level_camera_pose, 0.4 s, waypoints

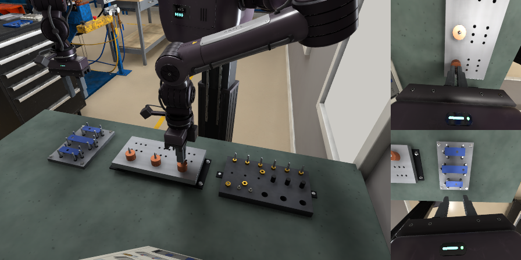R -389 388 697, 0 100 0, -99 0 16, 34. L -41 482 493, 0 100 0, 27 0 96, 5. Base. Camera 571, 0 61 79, 100 0 0
R403597424500600500401500516034 L490620373500600500527500596005 B500500500

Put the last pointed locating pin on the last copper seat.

L490622373500600500527500596000
